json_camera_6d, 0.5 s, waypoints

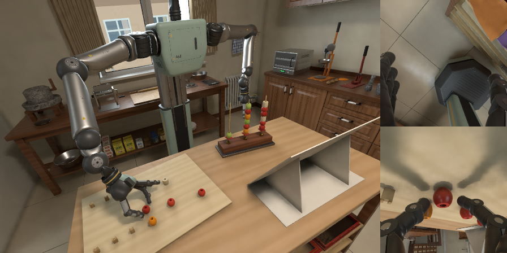R -168 293 633, 60 75 27, 26 -51 82, 38, tips 0 -29 145, 23 103 129, 0 27 147, -23 100 131. L 434 -105 1344, 20 91 38, -45 42 -78, 126, tips 0 76 145, 23 -74 147, 0 -74 147, -23 -74 147. Base. Camera 1431, -9 -86 -50
{"right": {"position": [-0.168, 0.293, 0.633], "rotation": [-0.756, 0.426, 0.498, 0.256, -0.508, 0.823], "gripper": 0.038, "thumb": [0.000, -0.029, 0.145], "index": [0.023, 0.103, 0.129], "middle": [0.000, 0.027, 0.147], "ring": [-0.023, 0.100, 0.131]}, "left": {"position": [0.434, -0.105, 1.344], "rotation": [0.869, 0.015, -0.495, -0.454, 0.425, -0.783], "gripper": 0.126, "thumb": [0.000, 0.076, 0.145], "index": [0.023, -0.074, 0.147], "middle": [0.000, -0.074, 0.147], "ring": [-0.023, -0.074, 0.147]}, "base": [0.000, 0.000, 0.000]}

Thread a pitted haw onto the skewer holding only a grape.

{"right": {"position": [-0.167, 0.300, 0.638], "rotation": [-0.755, 0.427, 0.498, 0.259, -0.505, 0.824], "gripper": 0.012, "thumb": [0.000, -0.019, 0.144], "index": [0.023, 0.099, 0.132], "middle": [0.000, 0.016, 0.145], "ring": [-0.023, 0.099, 0.132]}, "left": {"position": [0.434, -0.106, 1.344], "rotation": [0.869, 0.015, -0.495, -0.453, 0.425, -0.784], "gripper": 0.126, "thumb": [0.000, 0.076, 0.145], "index": [0.023, -0.074, 0.147], "middle": [0.000, -0.074, 0.147], "ring": [-0.023, -0.074, 0.147]}, "base": [0.000, 0.000, 0.000]}
